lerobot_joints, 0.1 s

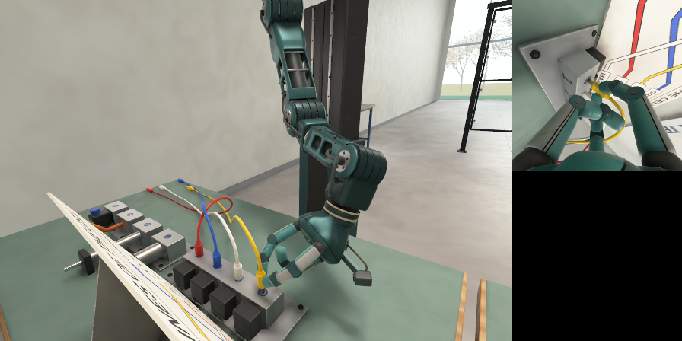R joints -74 28 58 -20 -85 82, 367 408 79, 86 -12 -50, 50 -2 87, 21, tips 0 30 105, 11 7 152, -11 7 152. Torso joints 807. Base. Camera 540 733 387, -41 -86 -30, -89 44 -4
{"j1.pos": -74.1, "j2.pos": 28.4, "j3.pos": 57.7, "j4.pos": -20.4, "j5.pos": -85.5, "j6.pos": 81.6, "grip.pos": 14, "thumb_x.pos": 0.0, "thumb_y.pos": 29.6, "thumb_z.pos": 104.7, "index_x.pos": 11.3, "index_y.pos": 6.5, "index_z.pos": 151.7, "middle_x.pos": -11.3, "middle_y.pos": 6.5, "middle_z.pos": 151.9, "t1.pos": 807.1, "forward.pos": 0.0, "left.pos": 0.0, "turn_left.pos": 0.0}

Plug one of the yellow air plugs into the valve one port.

{"j1.pos": -74.3, "j2.pos": 28.8, "j3.pos": 55.7, "j4.pos": -20.4, "j5.pos": -84.1, "j6.pos": 82.4, "grip.pos": 4, "thumb_x.pos": 0.0, "thumb_y.pos": 29.5, "thumb_z.pos": 104.8, "index_x.pos": -4.5, "index_y.pos": -2.3, "index_z.pos": 141.7, "middle_x.pos": 2.2, "middle_y.pos": -1.2, "middle_z.pos": 143.5, "t1.pos": 807.0, "forward.pos": -0.1, "left.pos": 0.0, "turn_left.pos": 0.0}
